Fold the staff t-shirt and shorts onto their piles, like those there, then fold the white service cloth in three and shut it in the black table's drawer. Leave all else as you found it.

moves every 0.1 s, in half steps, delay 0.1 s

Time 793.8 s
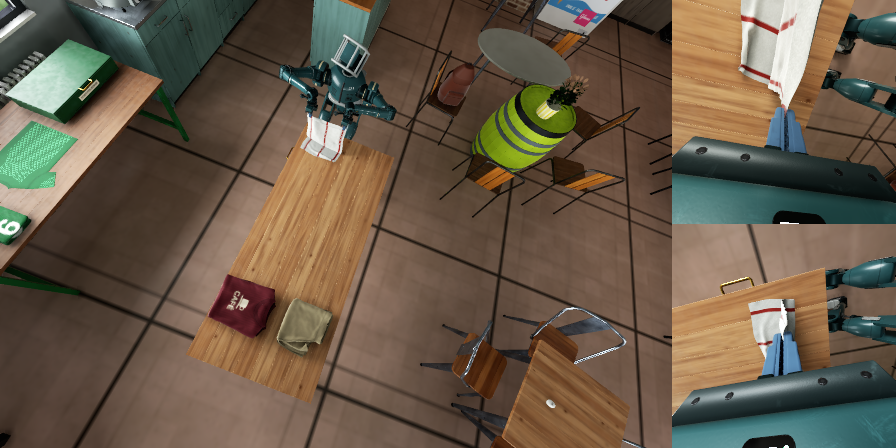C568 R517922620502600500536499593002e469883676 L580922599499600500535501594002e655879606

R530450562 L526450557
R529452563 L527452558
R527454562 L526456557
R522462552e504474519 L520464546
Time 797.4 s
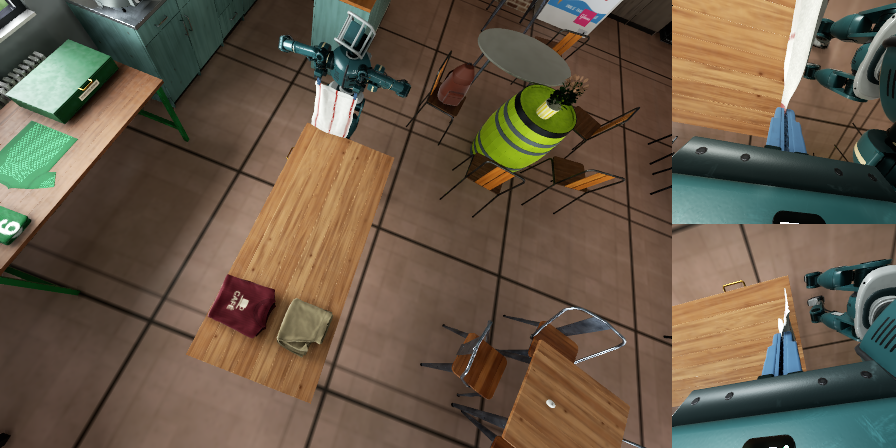C568 R527868642502600500536499593002e469836684 L590868619500600500535500594002e663833614

hold
hold
hold
hold
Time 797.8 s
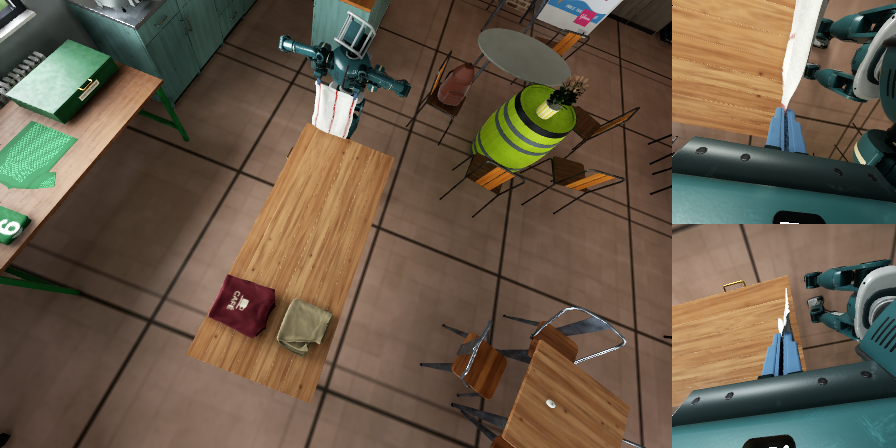C568 R527868642502600500536499593002e469836684 L590868619500600500535500594002e663833614

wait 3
B500497500
B499492500
R499500502 B498486500
B497481500
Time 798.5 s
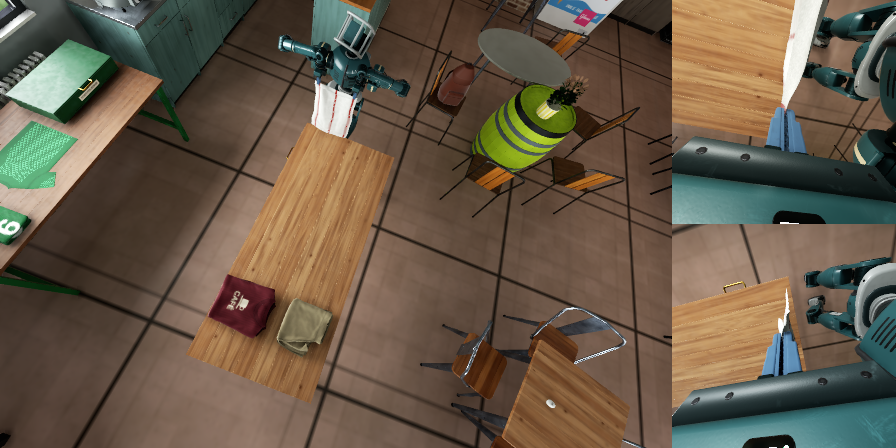C568 R525868642501600501536499593002e468836685 L588868620500600500535500594002e661833614

B496476500
B495472500
B495469500
B495467500
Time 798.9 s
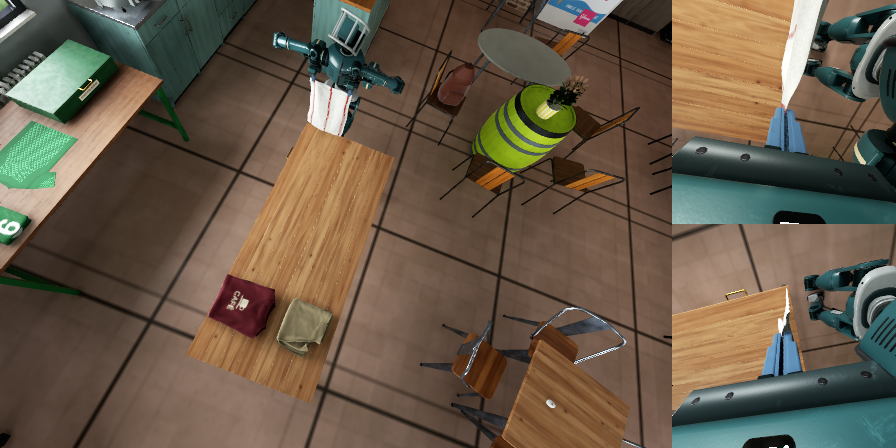C568 R516868648501600501536499593002e459836690 L578868625500600500535500594002e653833619

B495465500
B495464500
B494464500
B494465500
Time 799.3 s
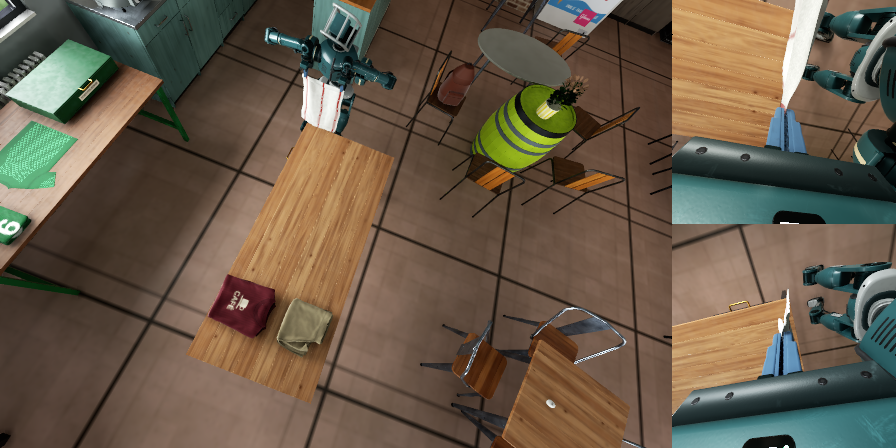C568 R502868656502600500536499593002e446836698 L565868633500600500535500594002e639833627

B495467500
B496470500
B496473500
B496477499
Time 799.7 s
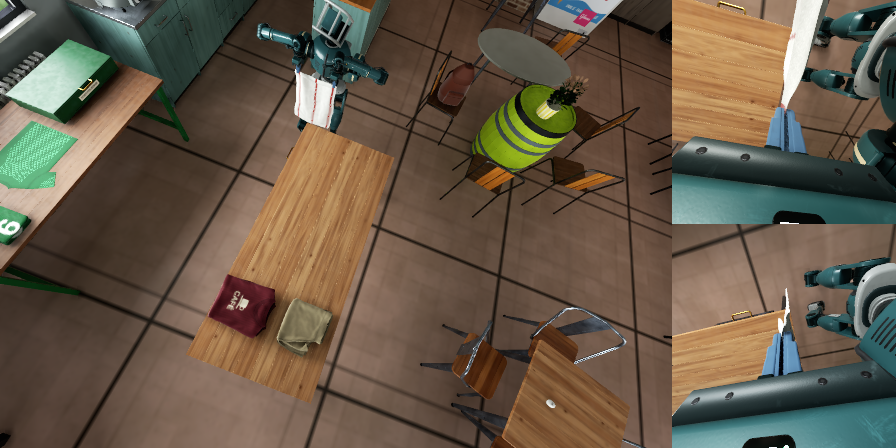C568 R490868663502600500536499593002e433836705 L552868640500600500535500594002e626832634

B497483499
B498488500
B499493501
hold
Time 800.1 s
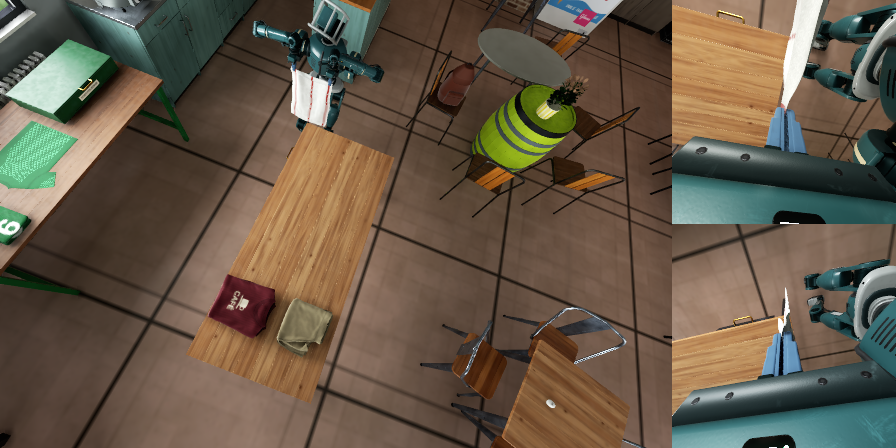C568 R483868667502600500537499593002e426836709 L546868644500600500535500594002e619832638

B500498503
B500496508
B500492513
B500489517
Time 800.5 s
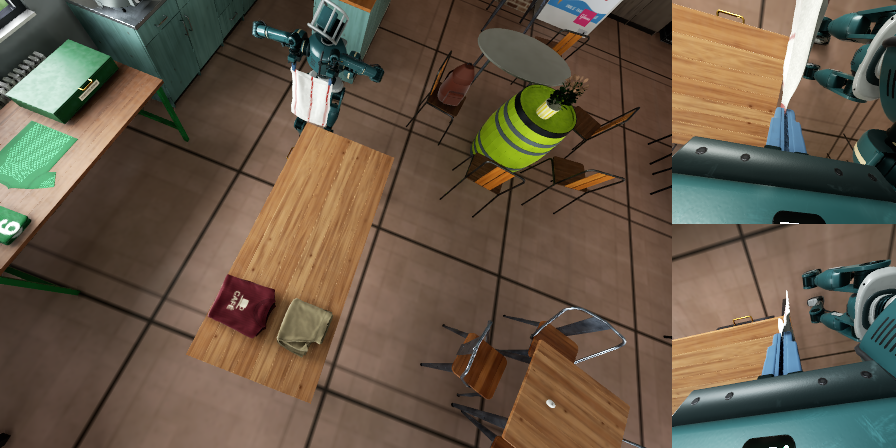C568 R484868666501600501535499594002e425836708 L546868644500600500534500594002e619833640

B500487522
B500485526
B501482530
B501480534
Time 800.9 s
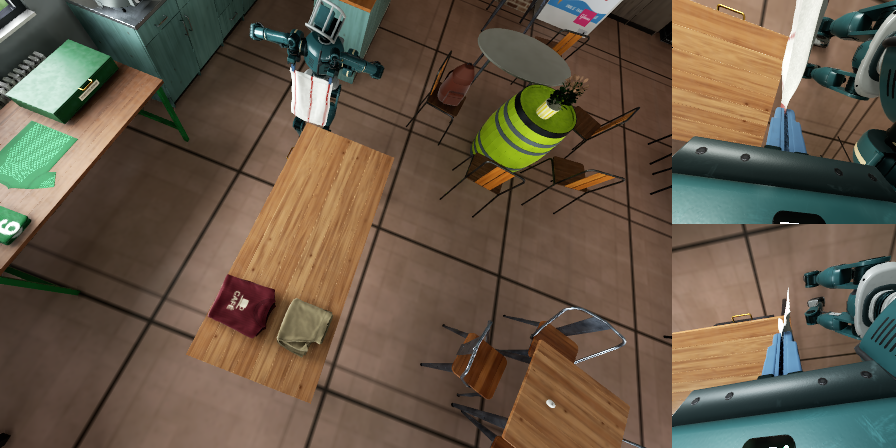C568 R483868664501600501528499596002e422836703 L547868647500600500527500596002e620833646

B501478538
R500500500500498500500 B500476542
B501474546
B501471549
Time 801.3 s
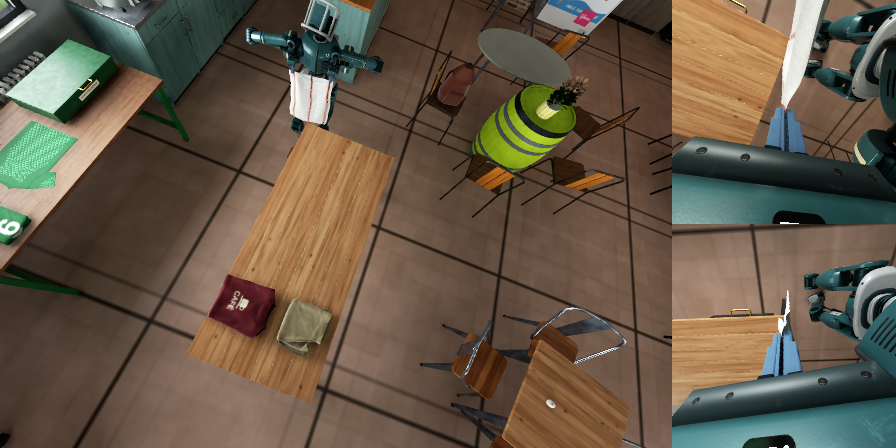C568 R482868660501600501516499599002e417836692 L548868651500600500515500599002e620833658

B501469551
B501468554
B502467557
B502466560
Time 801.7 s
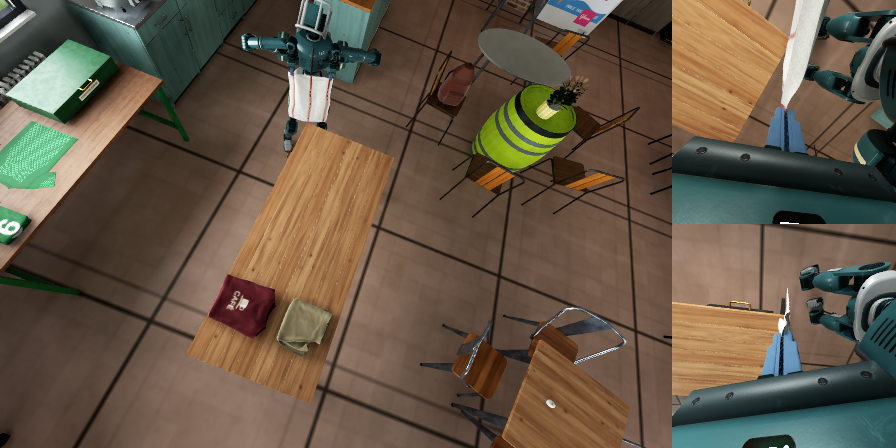C568 R481868655501600501500499600002e412836676 L547868656500600500499500600002e618833675

B502464562
B502463564
B502462565
B502461567
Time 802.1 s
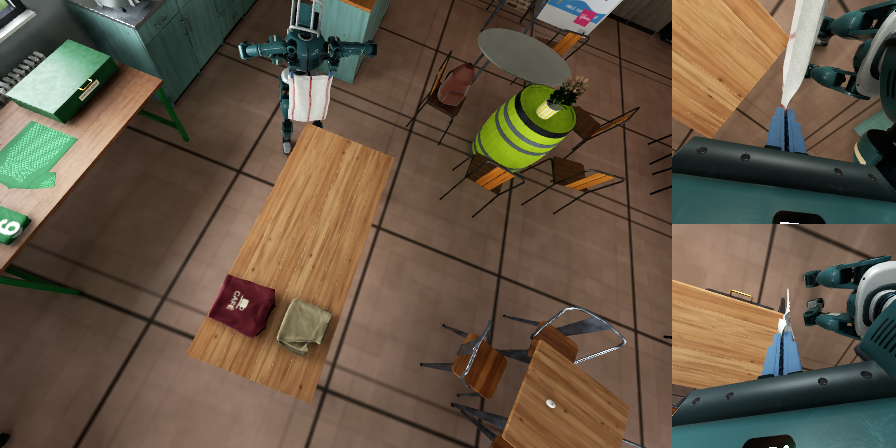C568 R481868649501600501481499598002e410836657 L546868662500600500480500598002e612833694

B502461567
B502460568
B502460568
B502460569
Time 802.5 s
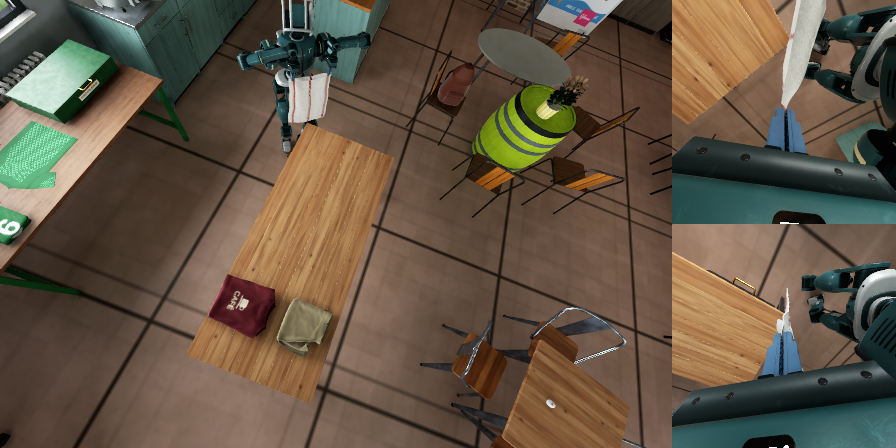C568 R483868642501600501461499592002e411836636 L544868669500600500461500592002e602833713

B503461568
B503461568
B502461567
B502462566
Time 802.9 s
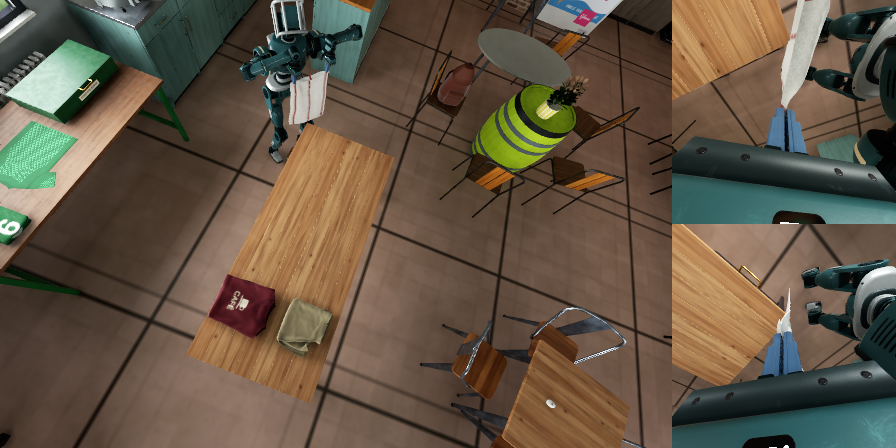C568 R486868636500600502443499582002e417836615 L540868675500600500442500582002e588833730

B502463564
B502463562
B501465560
B501466558
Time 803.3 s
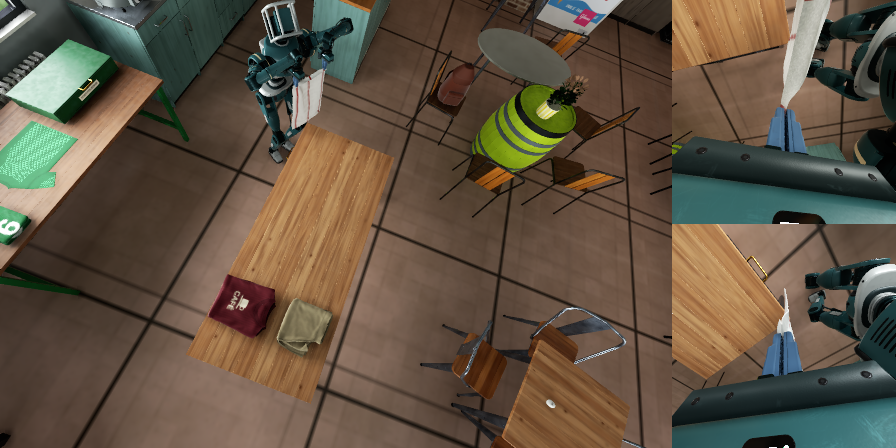C568 R490868631500600502428499570002e427836597 L536868679500600500428500569002e571833743

B501468556
B502469553
B502471550
B501473547
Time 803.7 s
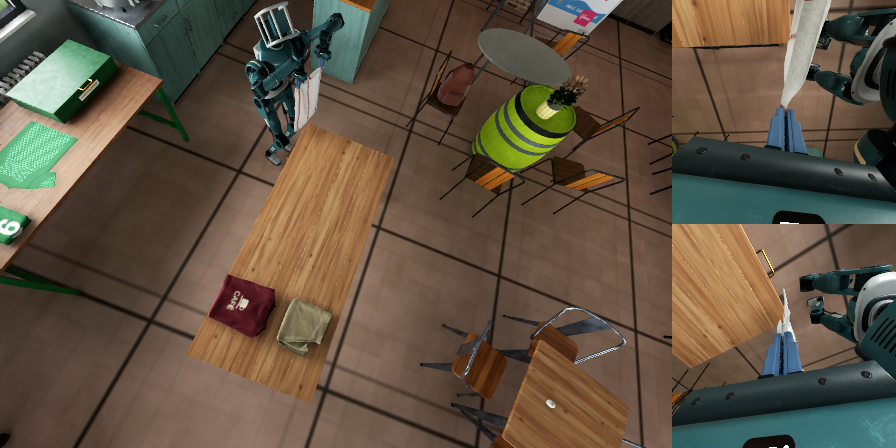C568 R494868627500600502418499557002e438836583 L531868683500600500417500556002e555833752

B500475543
B500477540
B501479536
B501481532
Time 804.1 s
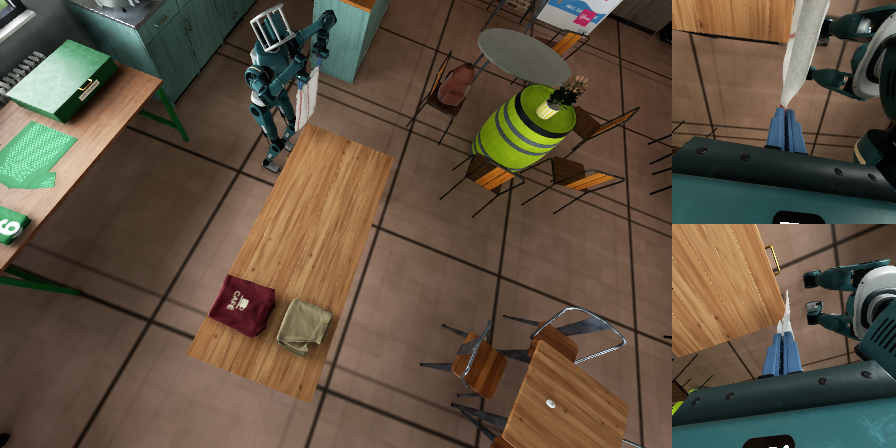C568 R497868625500600502411499546002e448836573 L527868685500600500411500545002e542833756

B500484528
B500487523
B500489519
B500491515
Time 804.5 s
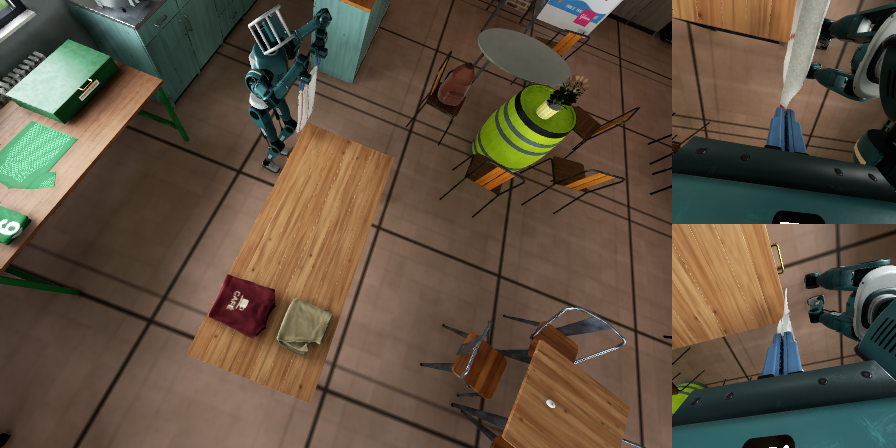C568 R500868624500600501408499538002e455836568 L524868686500600500407500538002e533833758

B500494510
B500497505
hold
B500498500
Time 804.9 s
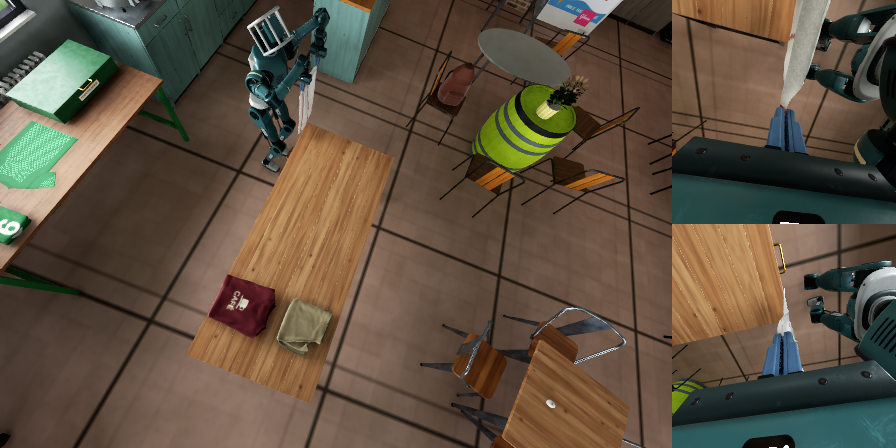C568 R501868624499600502407499536002e458836566 L524868686500600500406500535002e529833759

B501495500
B502492500
B502489500
B502486500
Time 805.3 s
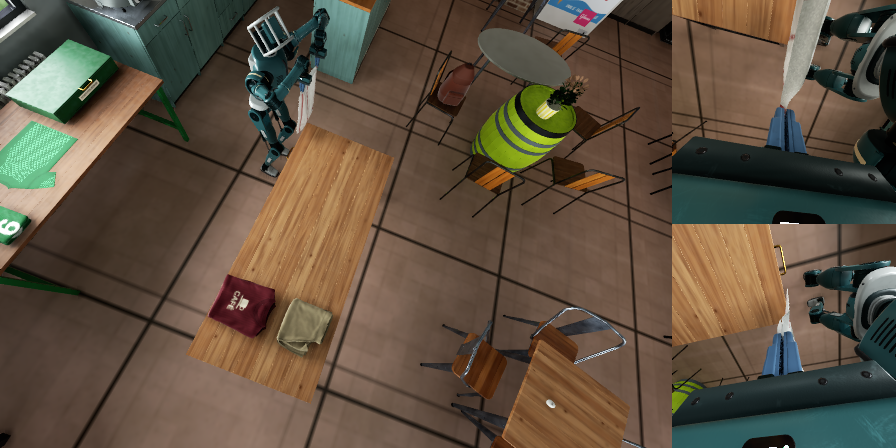C568 R500868621499600501407499536002e458836564 L523868684500600500406500535002e529833757

B502484500
B503482500
B503480500
B504477500
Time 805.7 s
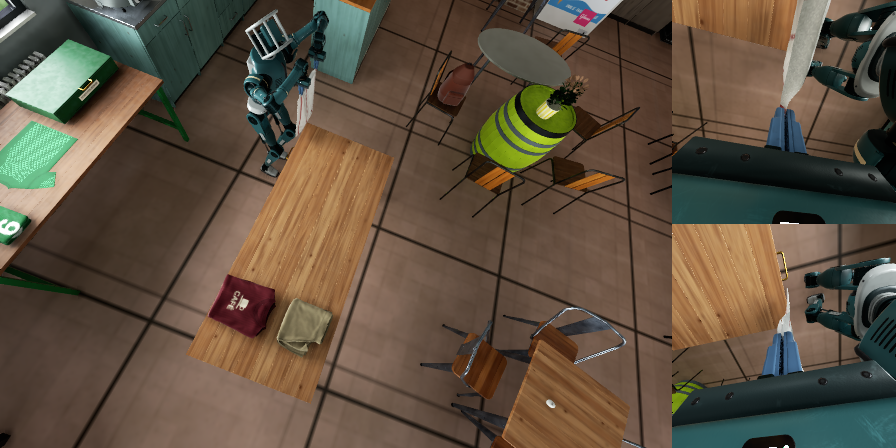C568 R499868614500600501407499536002e456836557 L522868676500600500406500535002e527833750

B504474500
B505472500
B505471501
B505469501
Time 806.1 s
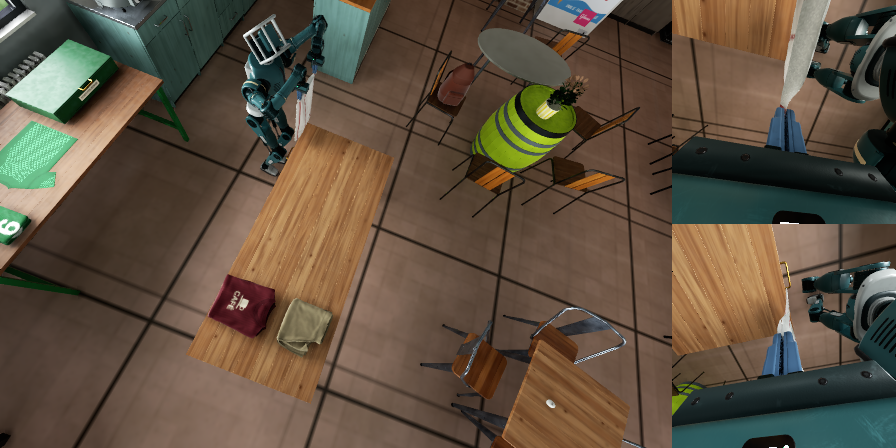C568 R496868603500600501407499536002e454836547 L519868665500600500406500535002e525833740

B505468500
B506466500
B506465500
B506463500
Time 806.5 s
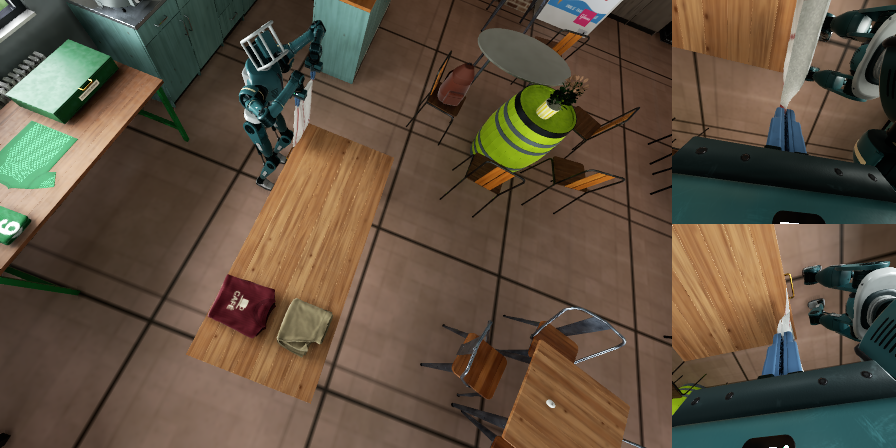C568 R493868588500600501407499536002e451836533 L516868651500600500406500535002e522833726

B506462500
B506462500
B506461500
B506460500
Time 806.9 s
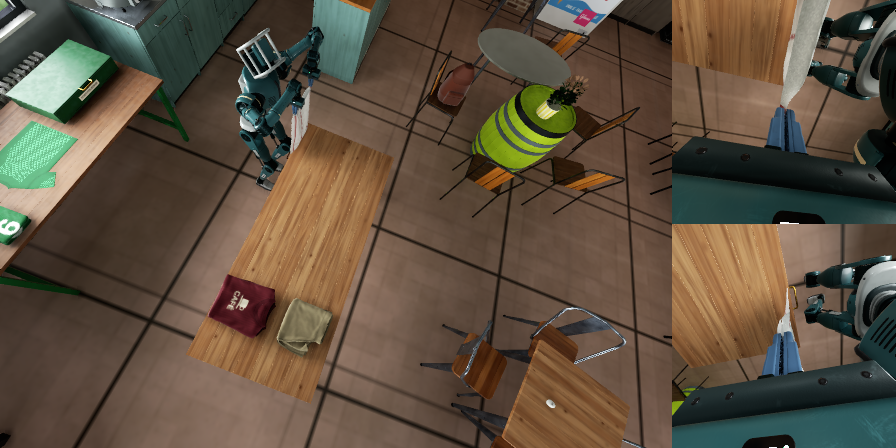C568 R490868572499600502407499536002e448836516 L513868634500600500406500535002e519833709

B507460501
B507460501
B507461500
B506461500
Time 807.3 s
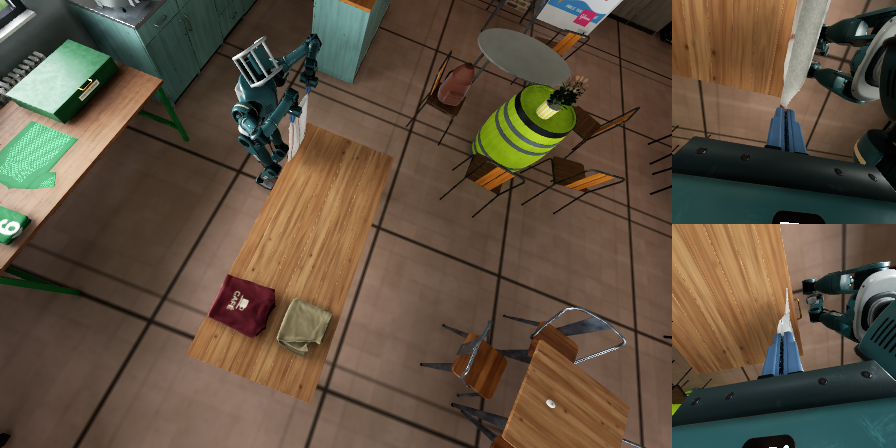C568 R487868555499600502407499536002e445836499 L510868617500600500406500535002e515833692

B506461500
B506462500
B506463500
B506464500
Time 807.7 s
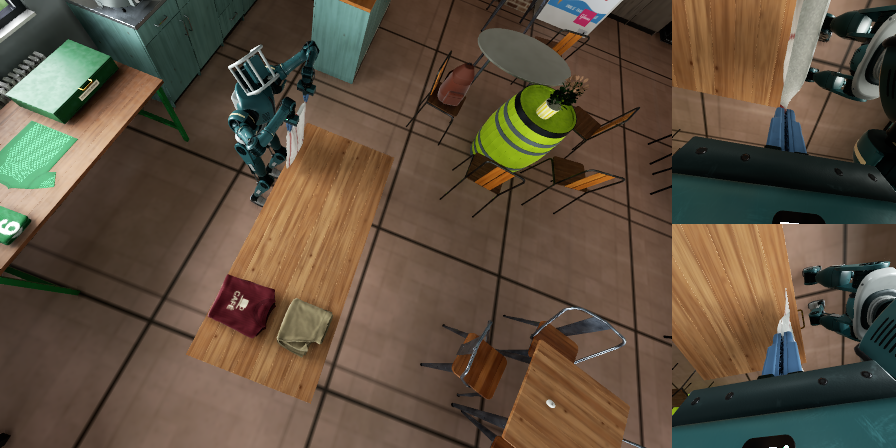C568 R483868538500600502407499536002e441836482 L506868601500600500406500535002e512833676

B506465500
B506466500
B505468501
B505470501
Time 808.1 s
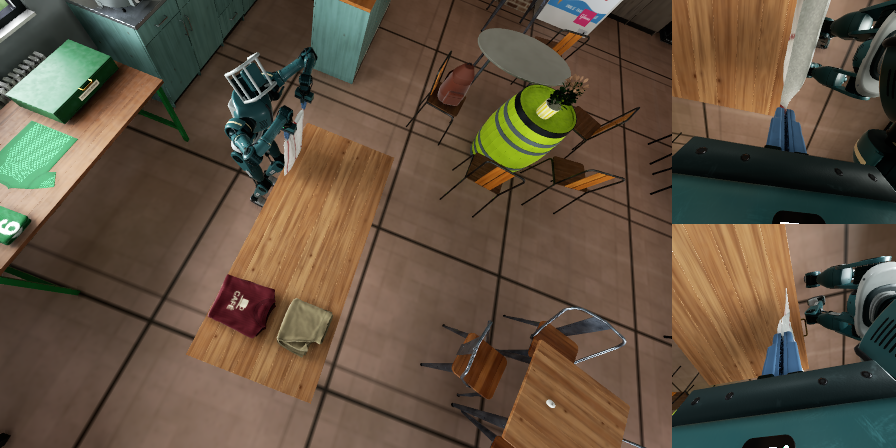C568 R480868523499600502407499536002e438836467 L503868586500600500406500535002e509833660

B504472500
B504474500
B504476500
B504478500
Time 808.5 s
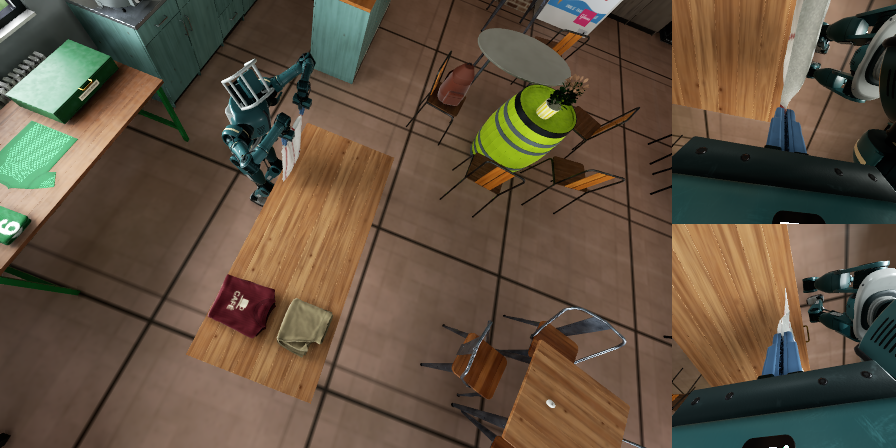C568 R478868511500600502407499536002e435836455 L500868574500600500406500535002e506833648

B503480500
B503483500
B502486500
B502489500
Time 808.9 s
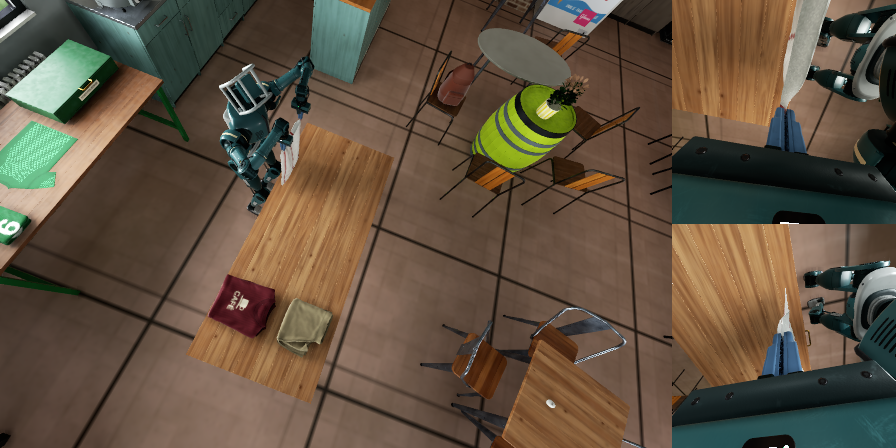C568 R476868503500600502407499536002e434836446 L499868565500600500406500535002e504833639

B502491500
B501493500
hold
hold
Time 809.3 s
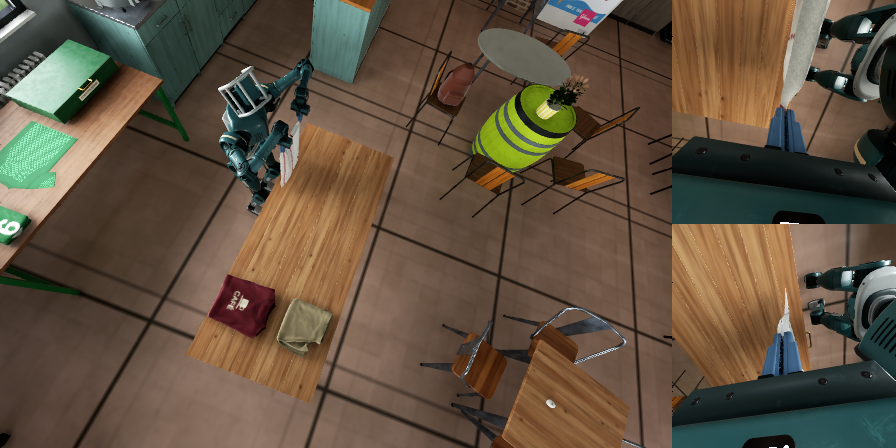C568 R475868499499600502407499536002e433836442 L498868562500600500406500535002e503832635

hold
hold
hold
hold
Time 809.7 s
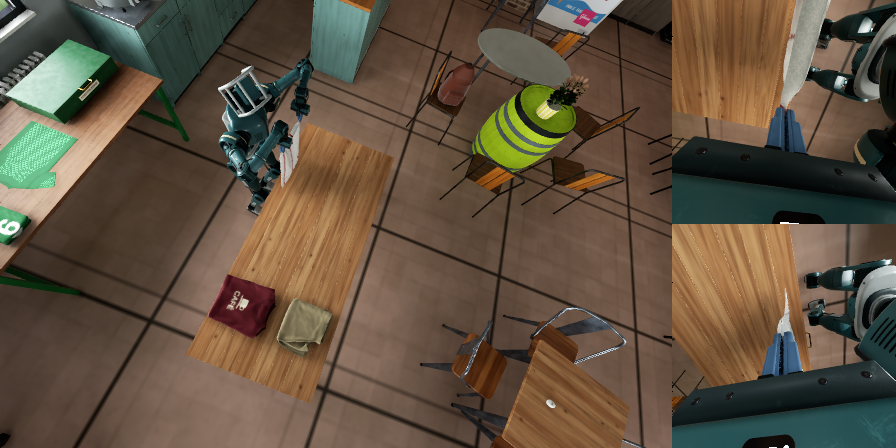C568 R475868500499600501407499536002e433836442 L498868562500600500406500535002e503833635

hold
hold
hold
hold
hold
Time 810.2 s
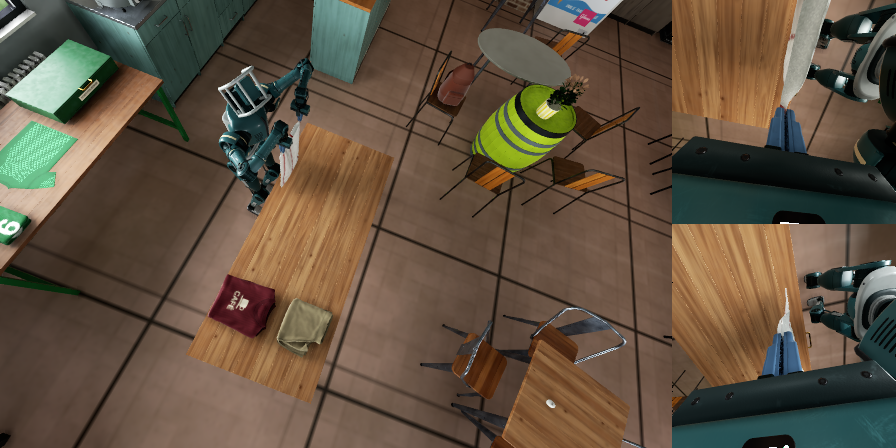C568 R475868500499600501407499536002e433836442 L498868562500600500406500535002e503833635

hold
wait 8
R494502501 L494502501
R490502505 L490502505
R483504508 L483504508
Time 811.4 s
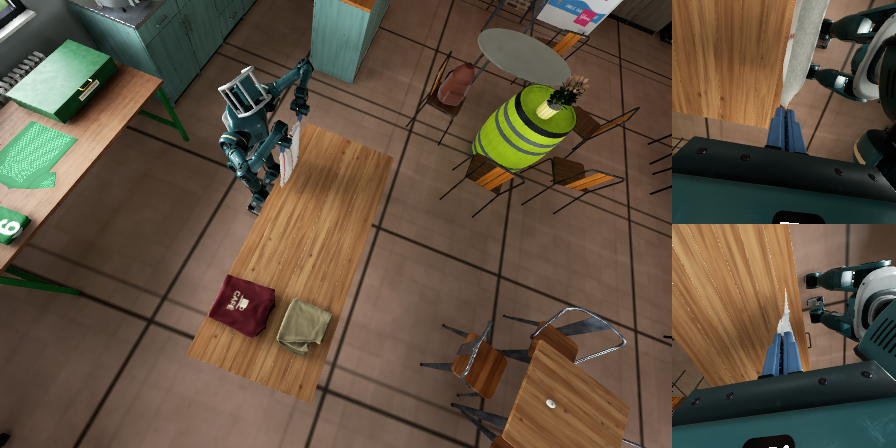C568 R475868500499600501407499536002e433836442 L497868562500600500406500535002e503833635

R477506509 L477504509
R476506508 L475504510
R476506508 L476504508
R476506508 L477506509
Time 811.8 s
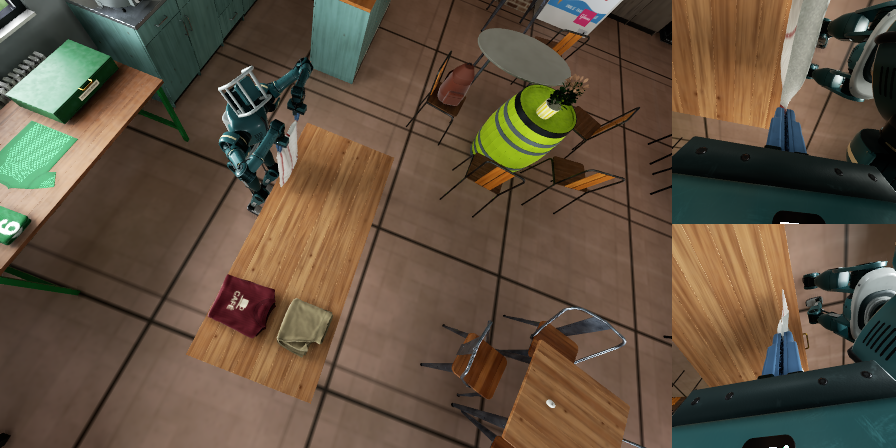C568 R470869502500600501407499536002e431835441 L493869564500600500406500535002e502833637

R479506508 L477506509502500501500
R481504507 L480504509
R487506506502502501500 L488504504
R497514501 L497512501
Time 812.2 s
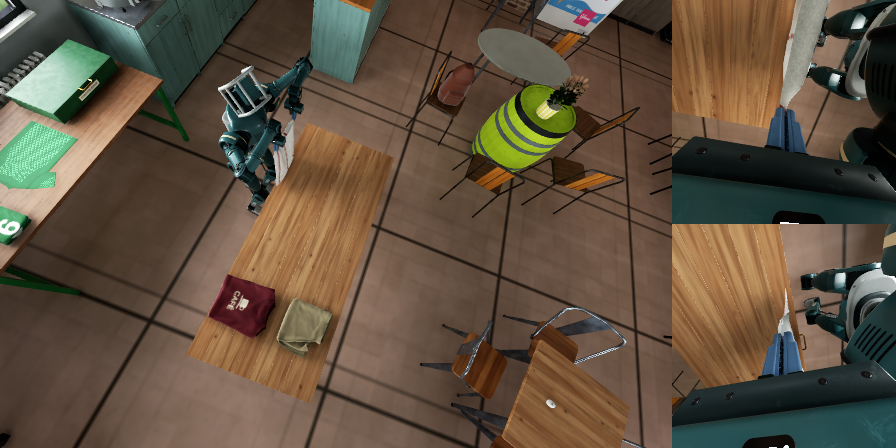C568 R465870503500600502407499536002e430835440 L488870566500600500406500535002e502832638

R509522496501500503500 L507522497501500503500
R519534493501500506500 L519536493501500506500e509512496
R524544492501500506500 L525544490501500506500
R528546489 L528546489
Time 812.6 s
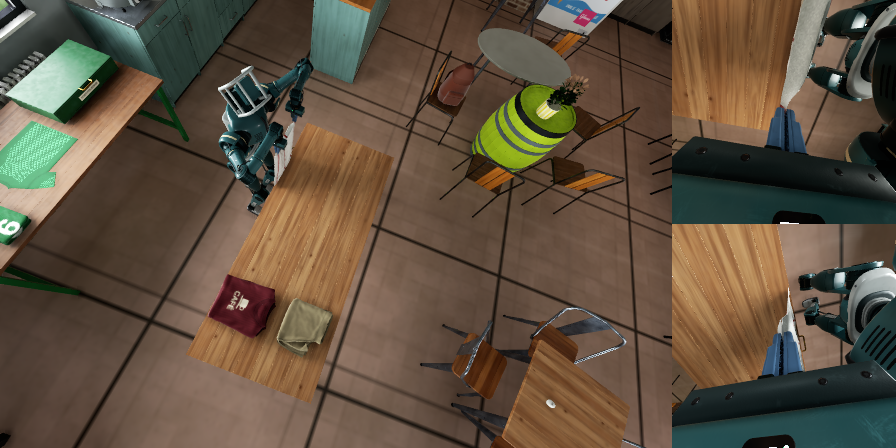C568 R468876503497600503407496537002e431838439 L490876565497600501406497535002e503834638

R530544486 L529544488502498501500
R532542487502500501500e508518495 L532542487
R535542486 L535542486500500500500
R536540488 L537540486
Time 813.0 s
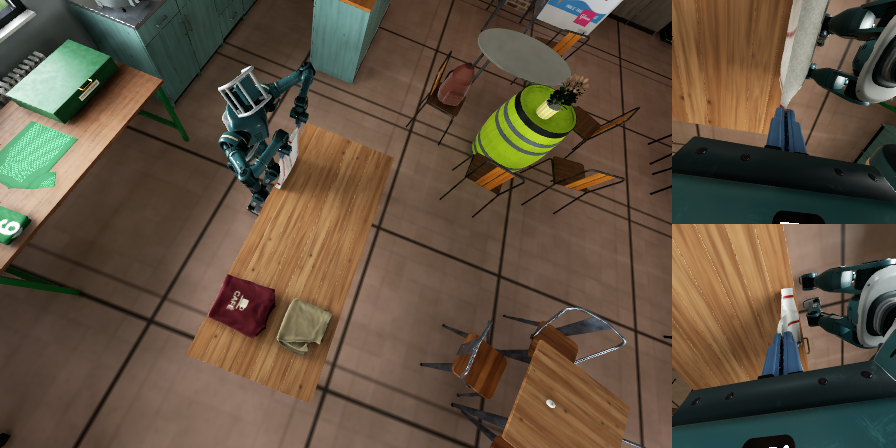C568 R473885500495600503407495537002e434843438 L496885563496600502406496534002e507839636

R536538488 L537540486500500500500
R537538486500498500500 L537540486
R540538485 L540538485499500502500
R540540485500500500500 L540538485e510516488
